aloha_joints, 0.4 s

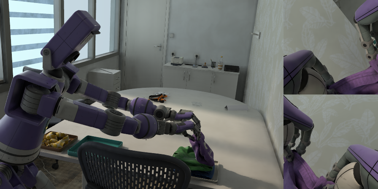R joints 98 -3 -94 42 -16 -35 104, 769 95 213, 68 14 -72, 70 15 70, 2, tips 17 36 125, 22 52 126, 4 54 126, -13 47 122. L joints 83 28 -56 51 53 -4 5, 796 201 212, 67 -18 -72, -69 18 -70, 2, tips 17 -38 124, 19 -56 125, 8 -54 128, -13 -48 122. Torso joints 435. Base. Camera 438 -1259 782, 3 97 -26, 100 -2 6
[1.454, 0.497, -0.971, 0.886, 0.927, -0.067, 0.081, 0.02, 0.017, -0.038, 0.124, 0.019, -0.056, 0.125, 0.008, -0.054, 0.128, -0.013, -0.048, 0.122, 1.704, -0.061, -1.648, 0.730, -0.278, -0.619, 1.812, 0.02, 0.017, 0.036, 0.125, 0.022, 0.052, 0.126, 0.004, 0.054, 0.126, -0.013, 0.047, 0.122, 0.435, 0.000, 0.000, 0.000]

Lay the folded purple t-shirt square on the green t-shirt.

[1.483, 0.570, -1.169, 0.917, 1.026, 0.015, 0.135, 0.00, 0.019, -0.068, 0.110, 0.020, -0.039, 0.117, 0.005, -0.040, 0.120, -0.013, -0.048, 0.121, 1.660, -0.063, -1.644, 0.775, -0.290, -0.697, 1.807, 0.00, 0.019, 0.069, 0.110, 0.018, 0.029, 0.115, 0.004, 0.042, 0.120, -0.013, 0.047, 0.122, 0.435, 0.000, 0.000, 0.000]
